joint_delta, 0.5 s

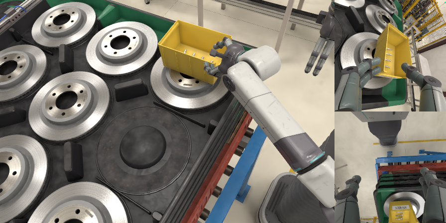R joints 148 6 -86 69 145 -115 -11, 339 41 1673, 0 0 -100, 0 100 0, 126, tips 0 -75 146, 12 74 147, -12 74 147. L joints -24 141 43 80 -45 47 -46, 626 178 1652, 74 -36 -57, 5 -82 57, 44, tips 0 33 146, 12 -29 147, -12 -29 147. Torso joints 466. Camera 341 739 2317, 38 -39 -84, -83 -54 -12

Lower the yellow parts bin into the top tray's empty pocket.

L492500498506495471505501t500499500i500498500m500498500
